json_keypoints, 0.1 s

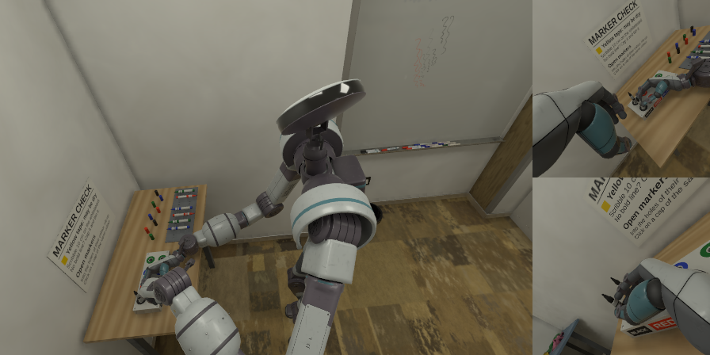R 701 110 882, 5 99 -11, 100 -5 -1, 10, tips 21 47 153, 34 78 154, 9 77 154. L 581 227 1045, 0 0 -100, -94 34 0, 40, tips 21 -28 153, 34 -88 154, 9 -88 154. Base. Camera 189 689 2056, -1 -72 -69, -100 6 -5
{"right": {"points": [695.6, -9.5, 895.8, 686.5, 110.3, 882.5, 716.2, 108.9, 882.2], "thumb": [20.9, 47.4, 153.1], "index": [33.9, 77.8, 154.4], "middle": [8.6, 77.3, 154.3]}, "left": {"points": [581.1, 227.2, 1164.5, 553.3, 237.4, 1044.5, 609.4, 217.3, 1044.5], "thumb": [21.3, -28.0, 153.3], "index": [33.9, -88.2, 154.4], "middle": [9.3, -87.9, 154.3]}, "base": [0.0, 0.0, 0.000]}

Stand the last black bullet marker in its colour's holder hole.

{"right": {"points": [695.6, -9.5, 895.8, 685.8, 110.4, 882.5, 716.8, 108.9, 882.2], "thumb": [21.4, 47.3, 153.1], "index": [33.8, 78.7, 154.5], "middle": [8.6, 78.4, 154.4]}, "left": {"points": [581.1, 227.2, 1164.5, 553.1, 237.5, 1044.5, 609.5, 217.3, 1044.5], "thumb": [21.5, -28.0, 153.3], "index": [33.8, -87.6, 154.7], "middle": [9.3, -87.4, 154.2]}, "base": [-0.1, 0.1, 0.000]}
